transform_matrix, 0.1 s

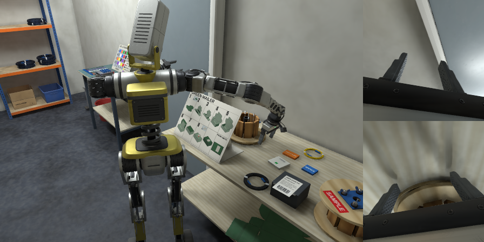R 49 -662 834, 18 11 -98, -49 87 0, 100. L 405 -205 1205, 50 -87 0, 71 41 57, 62. Base. Camera -1141 11 1620, 88 -13 -46, -16 -99 -2
right matrix: -0.851 -0.493 0.180 0.049 -0.482 0.870 0.106 -0.662 -0.208 0.004 -0.978 0.834; gripper: 0.100
left matrix: 0.499 0.710 0.496 0.405 0.283 0.408 -0.868 -0.205 -0.819 0.574 0.002 1.205; gripper: 0.062
base: 0.000 0.000 0.000

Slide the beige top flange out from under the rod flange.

right matrix: -0.849 -0.497 0.179 0.050 -0.485 0.868 0.107 -0.662 -0.208 0.004 -0.978 0.831
